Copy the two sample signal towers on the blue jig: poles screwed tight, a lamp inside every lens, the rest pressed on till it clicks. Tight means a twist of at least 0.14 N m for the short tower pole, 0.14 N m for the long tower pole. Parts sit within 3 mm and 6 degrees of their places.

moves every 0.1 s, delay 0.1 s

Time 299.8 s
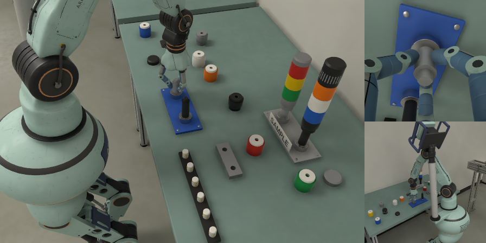C547 R494689465500600500599500487018t500483645i514508645m486510645e464551435

R500499499500559500500
R500499498500559500500
R499499498500560500500
R499499499500560500500
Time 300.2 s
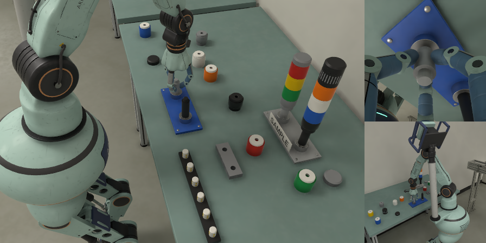C547 R495689465500600500552500414018t500483645i514508645m485509645e464551435

R499499499499560500500
R499499499499559500500
R499499499500556500500
R499498499500536500500
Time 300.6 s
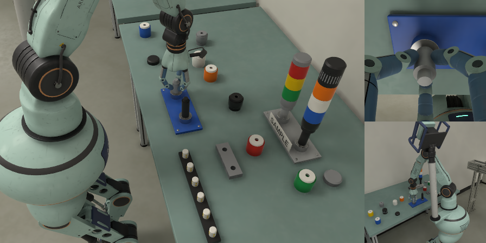C547 R495689464500600500466500406018t500483645i514508645m485509645e464551435

R499498499500515500500
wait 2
Rt500524486i472485479m528481478
Rt500510496i488494494m512491494
R499498499500498500500t500499500i501500500m499500500
